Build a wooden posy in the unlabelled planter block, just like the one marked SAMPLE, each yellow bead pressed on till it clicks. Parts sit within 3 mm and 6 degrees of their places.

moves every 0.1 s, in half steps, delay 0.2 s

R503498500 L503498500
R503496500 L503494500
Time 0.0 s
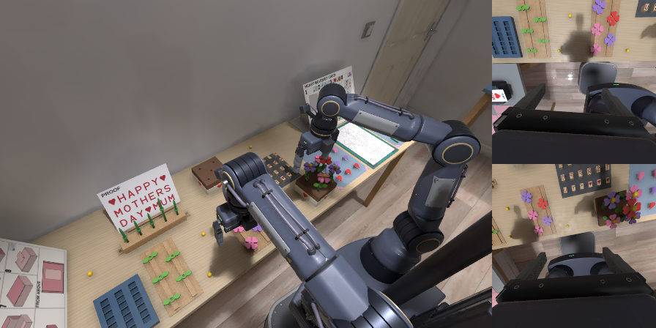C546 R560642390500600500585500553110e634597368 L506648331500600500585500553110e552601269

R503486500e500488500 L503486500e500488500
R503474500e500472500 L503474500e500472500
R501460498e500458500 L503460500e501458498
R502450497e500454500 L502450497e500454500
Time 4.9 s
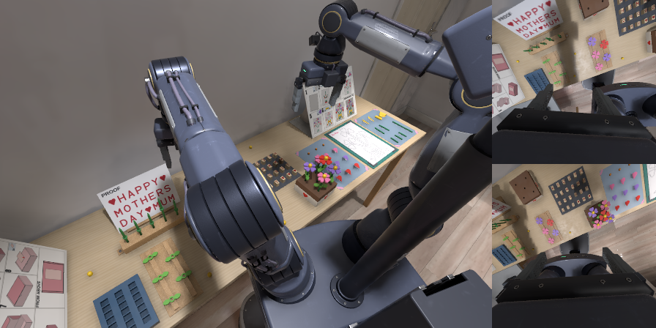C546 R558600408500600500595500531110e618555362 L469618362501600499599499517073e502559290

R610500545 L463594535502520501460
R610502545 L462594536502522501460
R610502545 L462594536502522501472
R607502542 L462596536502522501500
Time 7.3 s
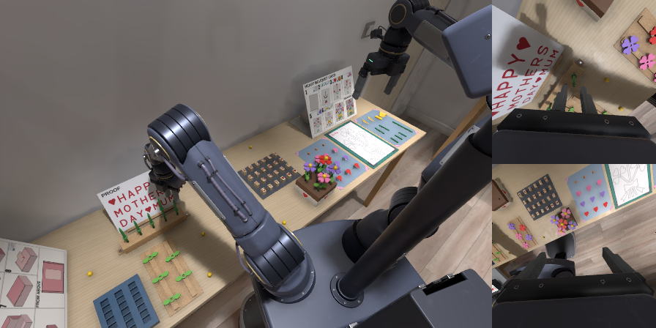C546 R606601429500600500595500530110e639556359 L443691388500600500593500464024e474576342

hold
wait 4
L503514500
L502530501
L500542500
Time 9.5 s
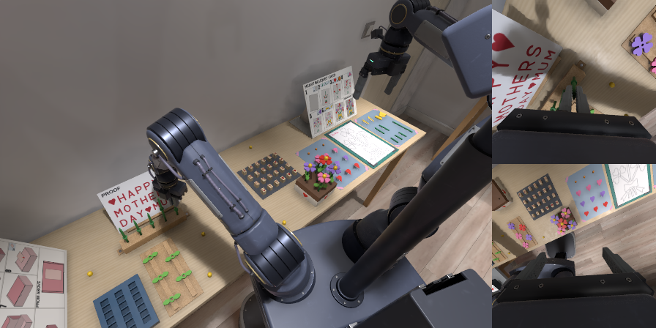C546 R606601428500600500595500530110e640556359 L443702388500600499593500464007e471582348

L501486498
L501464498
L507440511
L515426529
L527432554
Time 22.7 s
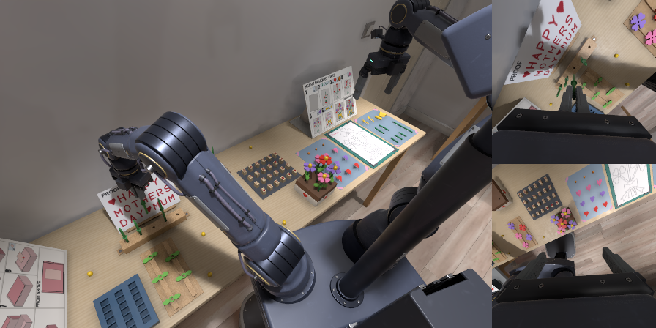C546 R606601428500600500595500530110e639556359 L423667373500600500593500464007e475570328

L561472565500472500500
L571508578498474499500
L573526579500476500500
L573532579501476498500
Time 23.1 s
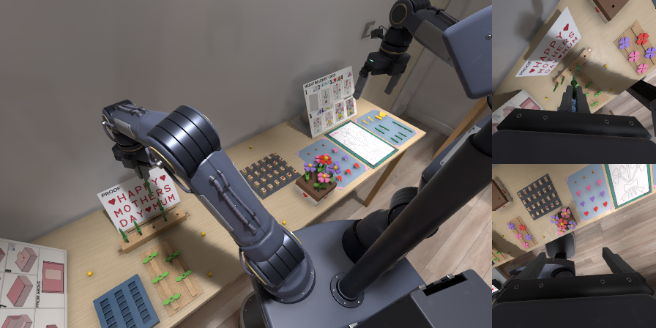C546 R606601428500600500595500530110e639556359 L429653380499600500598501478007e481566328

L575532579501478498500
L574532578500478500500
L573530579502478501500
L574532580502476501500
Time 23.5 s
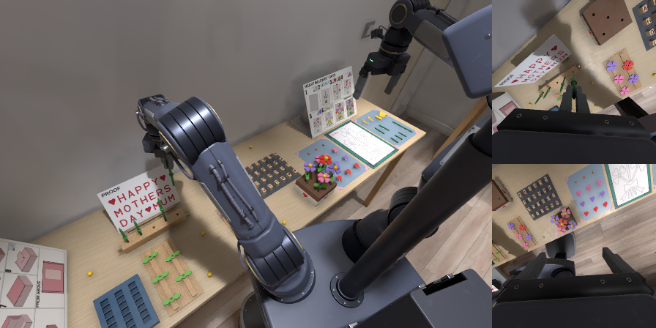C546 R606601429500600500595500530110e639556359 L446659398500600500600500497007e482568337

L571530578501478498500
L573532579501478498500
L573532579500480500500
L574534578502482501500
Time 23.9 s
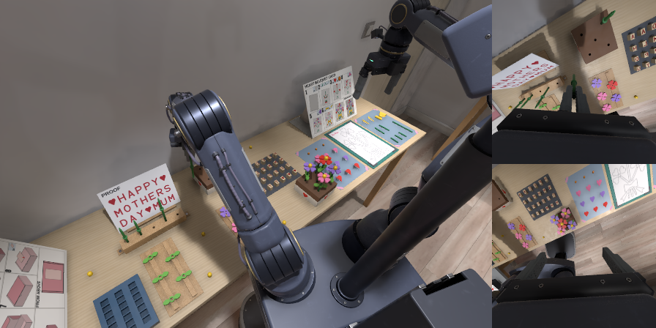C546 R606601429500600500595500530110e639556359 L460666415500600500599500513007e486572349

L571534578502484501500
L568536573501482498500
L559538564501478498500
L543536546502478501500
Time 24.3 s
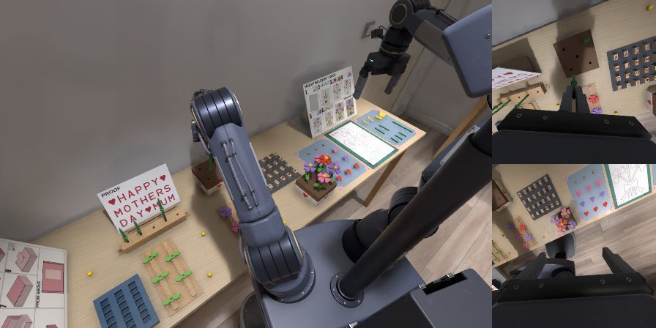C546 R606601429500600500595500530110e640556359 L475673431499600500596501526007e491578363

L523530523502486501500
L506522505500492500500
L500512497
L498504499
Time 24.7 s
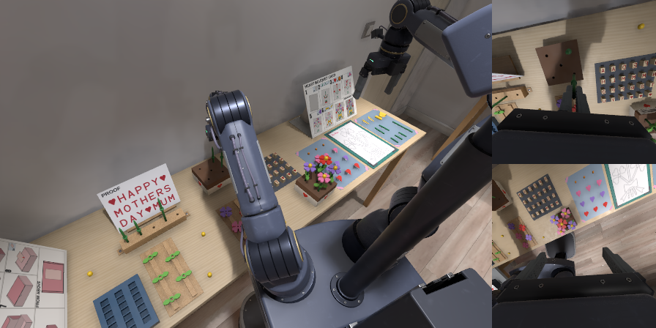C546 R607601429500600500595500530110e640556359 L485680441499600499592501539007e497585373

hold
hold
hold
hold
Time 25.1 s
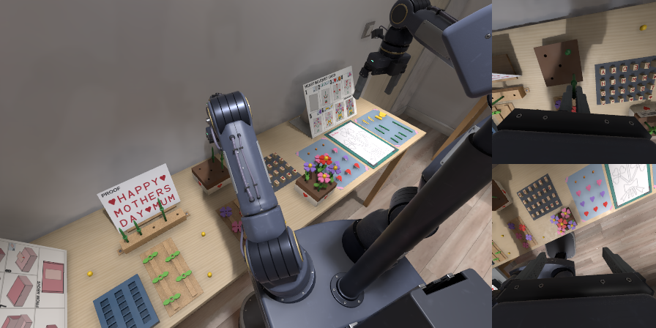C546 R607601429500600500595500530110e640556359 L485682441500600499591501540007e497586374

hold
L498498496
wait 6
L501502496
L502506494
L502508494
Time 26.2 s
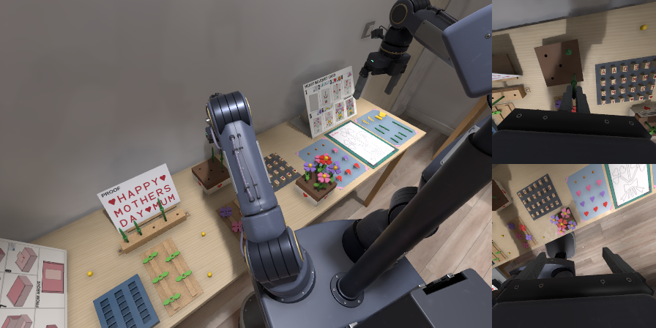C546 R607601429500600500595500530110e640556359 L484682441500600499591501540007e496586374

L502508494
L504510495
L502510497
L502510497
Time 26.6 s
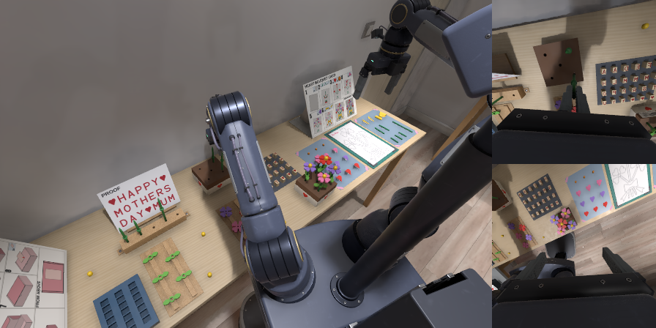C546 R607601429500600500595500530110e640556359 L485684441500600499591501540007e496586374

L500510497
L500510497
L500510497
L501510498
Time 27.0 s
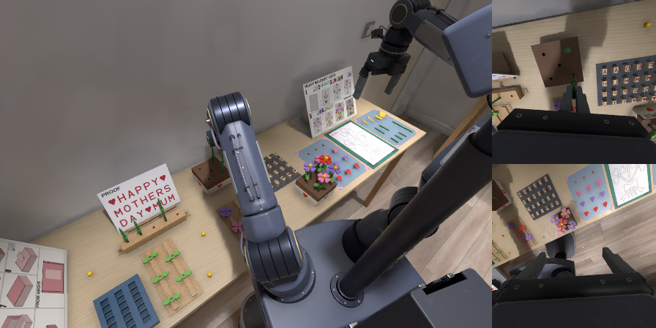C546 R607601429500600500595500530110e640556359 L485686440500600499591501540007e496587374

L501510498
L500510497
L500510497
L500510497
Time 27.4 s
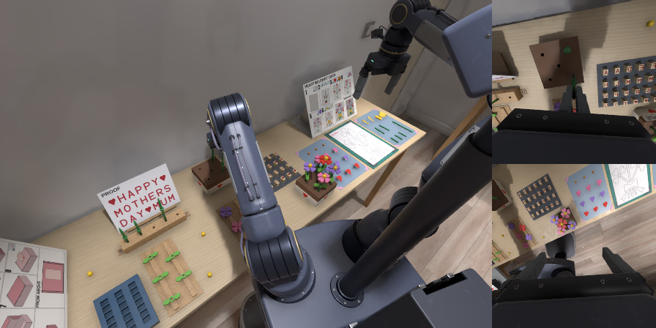C546 R607601429500600500595500530110e640556359 L485689440500600499591501540007e496588375

L500510500
L501510498
L501508498
L500508497
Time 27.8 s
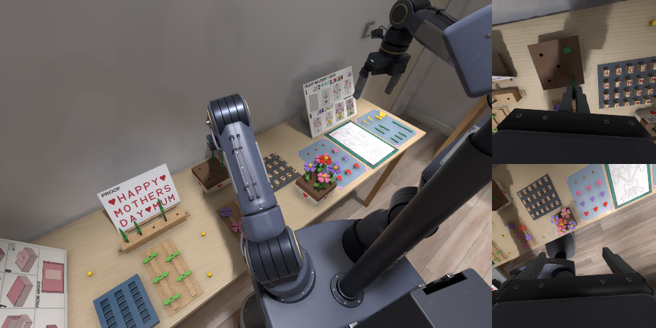C546 R607601429500600500595500530110e640556359 L485691440500600499591501540007e496589376

L500510497
L500508497
hold
hold
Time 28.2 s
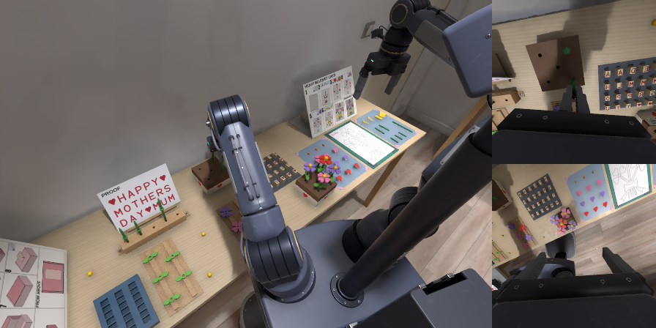C546 R607601429500600500595500530110e640556359 L485693440500600499591501540007e496590377

L501500498502500501517
hold
hold
hold
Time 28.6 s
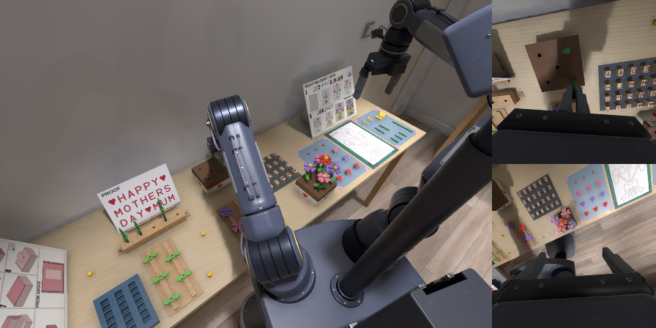C546 R607601429500600500595500530110e640556359 L485694440499600500591501540007e496590377

hold
L498498499
L500494497
L500474497
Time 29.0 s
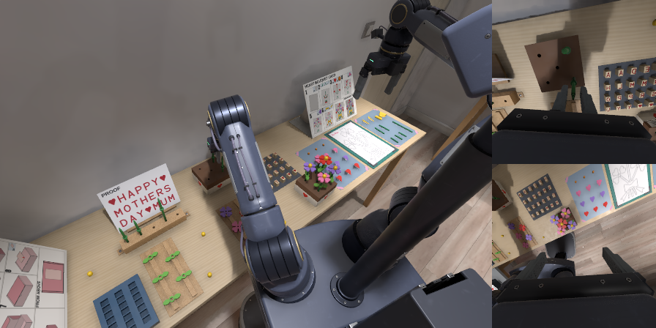C546 R606601429500600500595500530110e640556359 L485694440499600500591501540024e496590377

L498452496
L483436479501496498500
L463434459500492500500
L441450436498492499500
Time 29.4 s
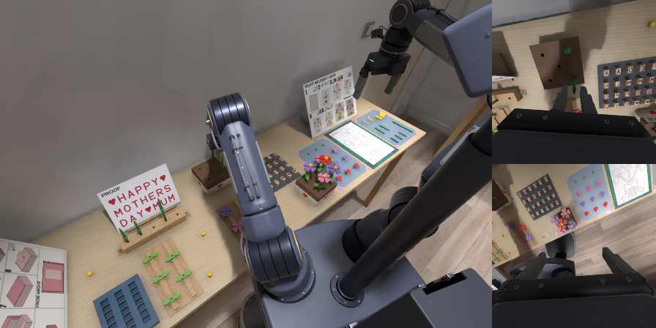C546 R607601429500600500595500530110e640556359 L485688440499600500591501541024e496588375

L429470425498494499500
L421484416500494500500
L422488414500494500500
L424490416500494500500
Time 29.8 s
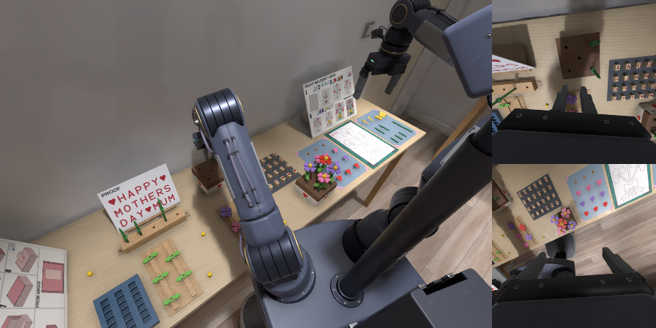C546 R606601429500600500595500530110e640556359 L472679427500600500589500545024e491579365

L424490418500494500500
L421490416500494500500
L423492417500492500500
L423492417500492500500
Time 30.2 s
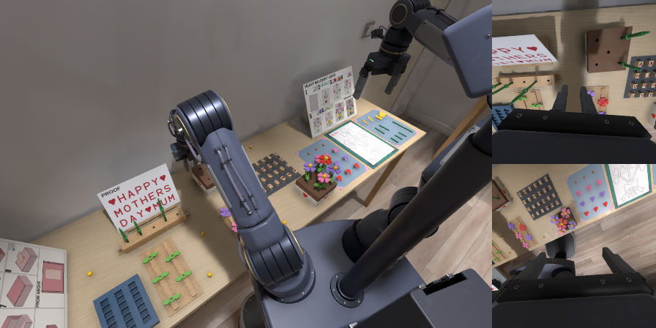C546 R606601429500600500595500530110e640556359 L458677412500600500587500549024e485574353

L423492417500494500500
L425490417500494500500
L425492417499494502500
L424492418499494502500
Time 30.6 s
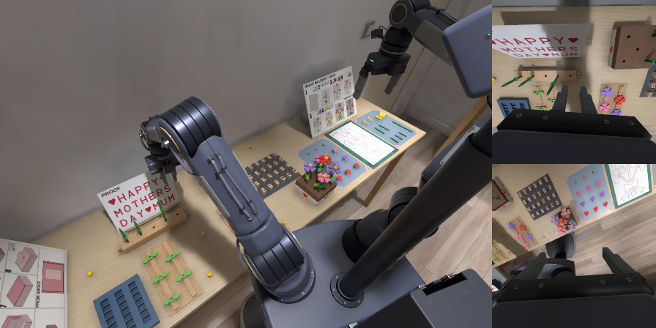C546 R606601428500600500595500530110e639556359 L440676393500600501585499553024e480572343

L424498418500492500500
L423510417500492500500
L429526422500492500500
L444548439500492500500
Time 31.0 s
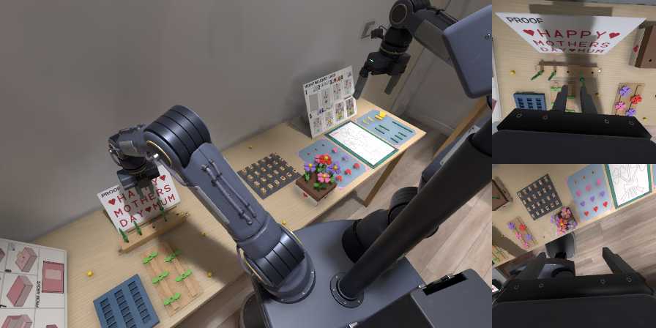C546 R606601428500600500595500530110e639556359 L424675377500600500582500558024e475573336

L459564455500492500500
L480562477499494502500
L495544491500496503500
L502524497
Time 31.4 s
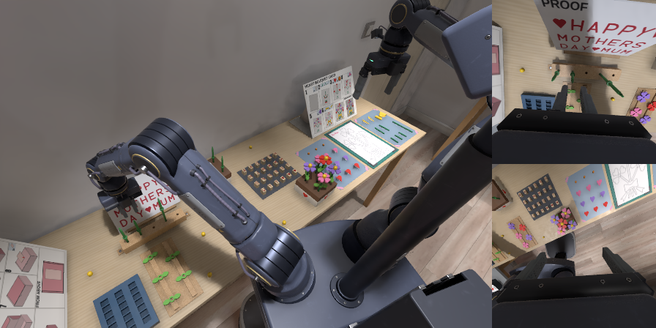C546 R606601428500600500595500530110e639556359 L413686366501600500579499562024e468579335

L504508498
L503502500
hold
hold
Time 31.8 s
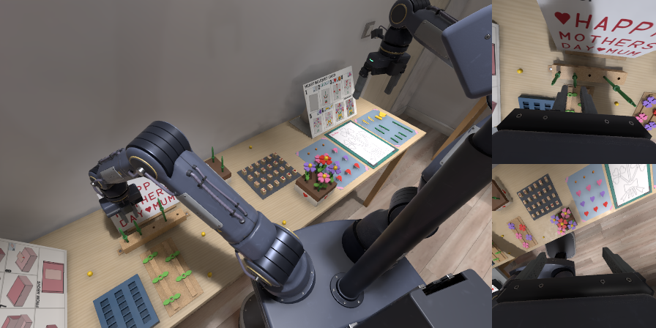C546 R606601428500600500595500530110e639556359 L413691365500600501578500563024e465581336

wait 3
L503496500
hold
L503498500
hold
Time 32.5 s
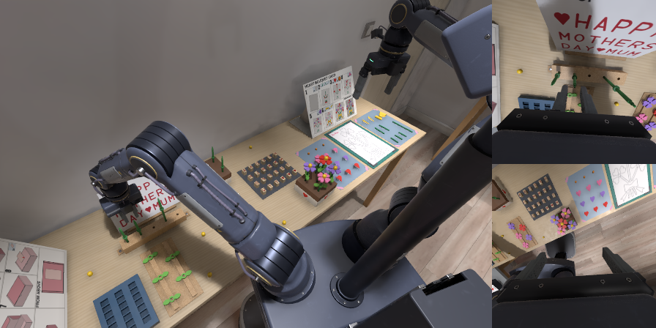C546 R606601428500600500595500530110e639556359 L412691365500600501578500563024e465582336

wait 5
L504512498
L505528496498500499500
L505538496
L503536500
L503532500
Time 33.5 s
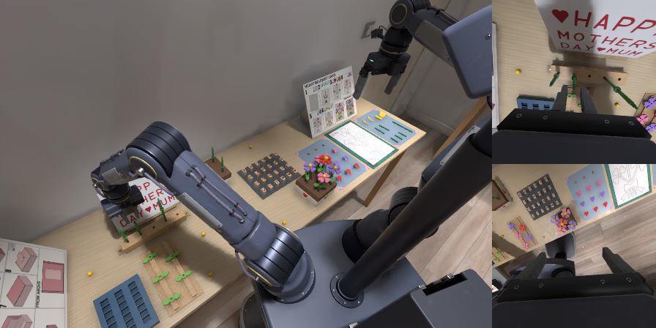C546 R606601428500600500595500530110e639556359 L413694365500600500578500563024e465583337

L504526498
L502516497
hold
L501500498
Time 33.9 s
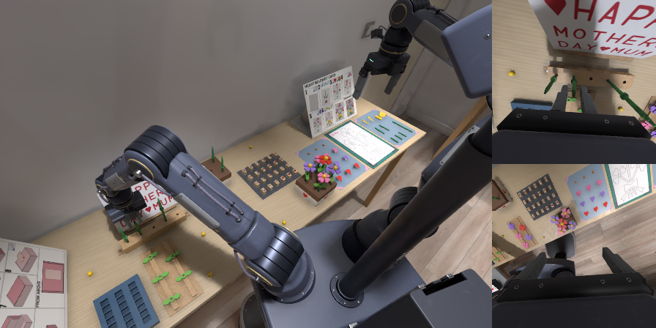C546 R606601428500600500595500530110e639556359 L413700365500600500578500563024e462587339

hold
hold
L501498498500500500476
hold
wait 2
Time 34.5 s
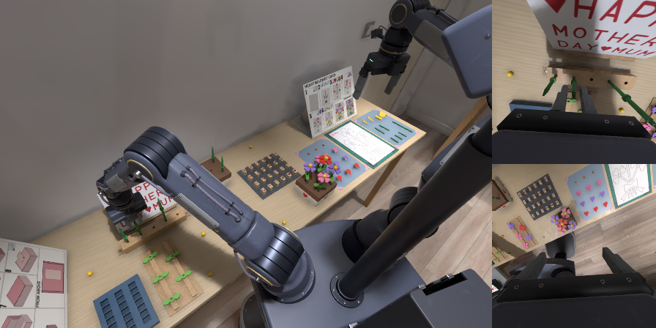C546 R606601428500600500595500530110e639556359 L413702365500600500578500563023e462587339

hold
hold
L503486500
L503464500
L503434500
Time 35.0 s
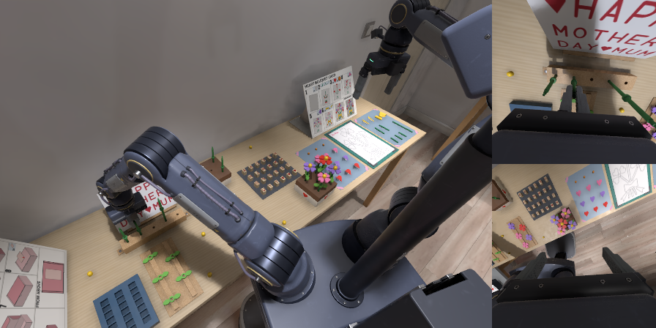C546 R606601428500600500595500530110e639556359 L413702365500600500578500563007e462587339

L503408502
L509390515
L516392528
L530406546
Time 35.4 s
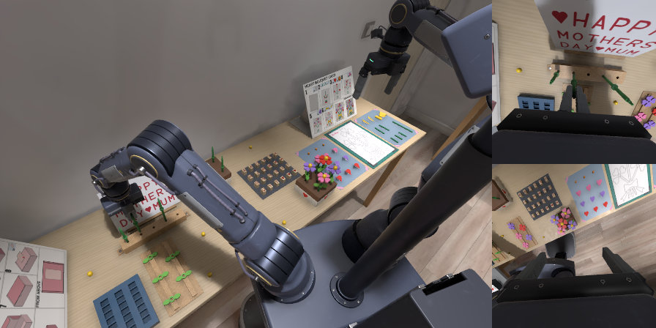C546 R606601428500600500595500530110e639556359 L413687366500600500578500563007e466581336

L540424566
L549448581
L554468590
L558484595
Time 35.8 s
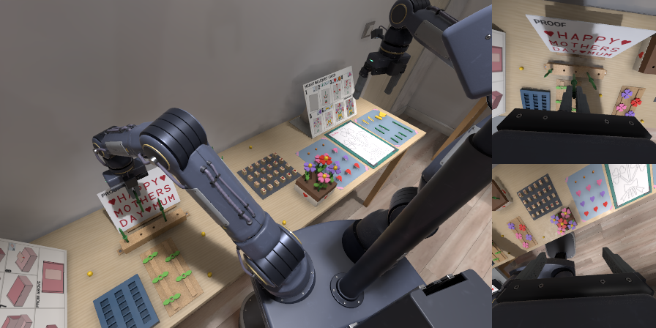C546 R606601428500600500595500530110e639556359 L420669377500600500578500563007e474573335

L560492599
L558496598
L558496598
L556494597502500501500
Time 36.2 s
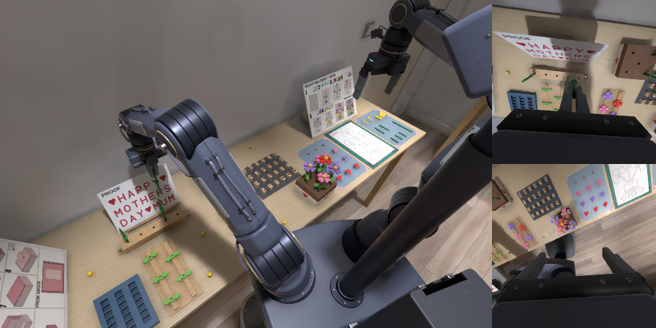C546 R606601429500600500595500530110e639556359 L431666397500600499578500563007e478573343

L556494597
L558496595
L558500598
L556508597
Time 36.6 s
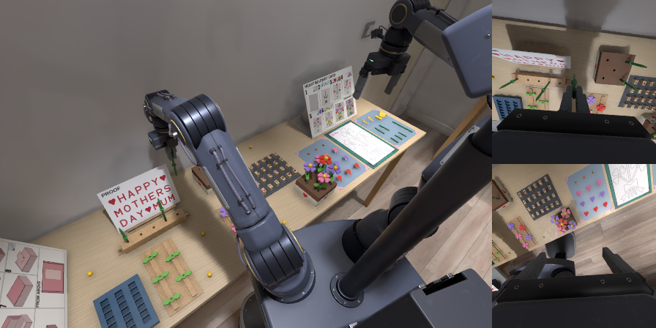C546 R606601429500600500595500530110e639556359 L443665417500600500578500563007e481577354

L554520593
L547540580
L536562558
L523566536
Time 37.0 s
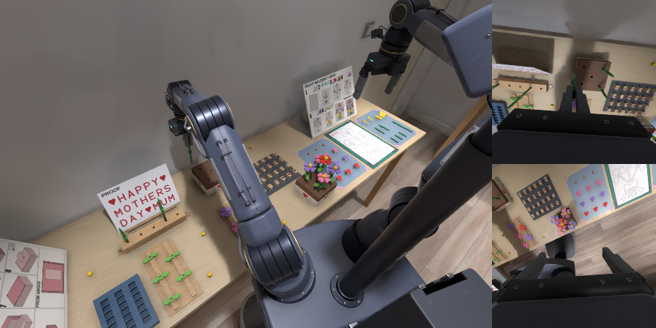C546 R606601429500600500595500530110e640556359 L454668437500600500578500563007e486586367

L511554516
L503534502
L501518498
hold
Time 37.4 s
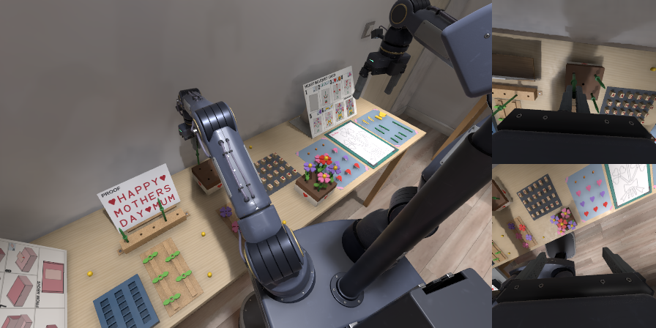C546 R606601429500600500595500531110e640556359 L458681444500600500578500563007e487595375

L500500497
hold
hold
hold
L501498498
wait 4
L502500497
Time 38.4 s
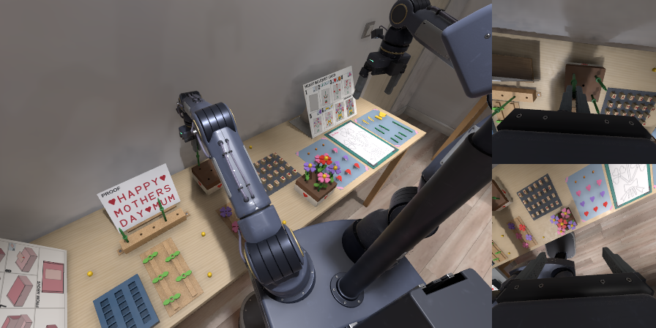C546 R606601429500600500595500530110e640556359 L458682444500600500578500563007e487596376

L504504495
L502508494
L502508494
L502510494
L504510495
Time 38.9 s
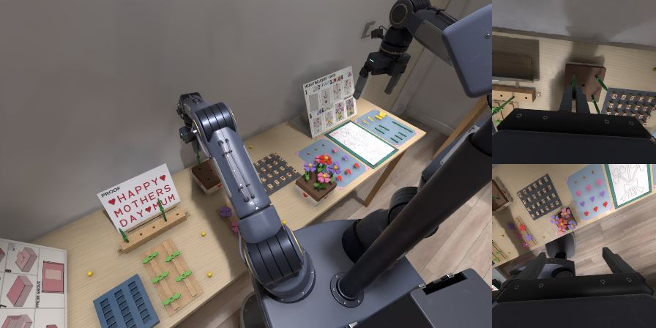C546 R606601429500600500595500530110e640556359 L459684443500600500578500563007e487595376

L502510497
L501508498
L500510497
L500510497
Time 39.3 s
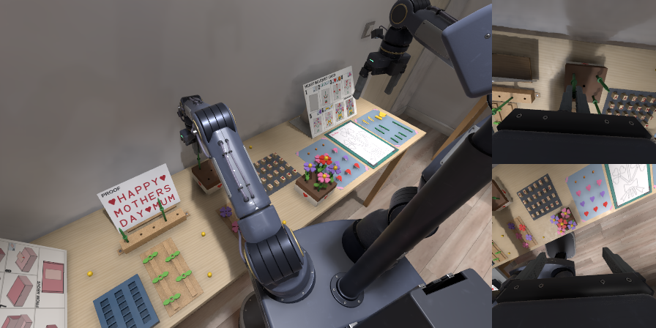C546 R606601429500600500595500530110e640556359 L459686443500600500578500563007e487596376

L502510497
L501510498
L501510498
L501510498
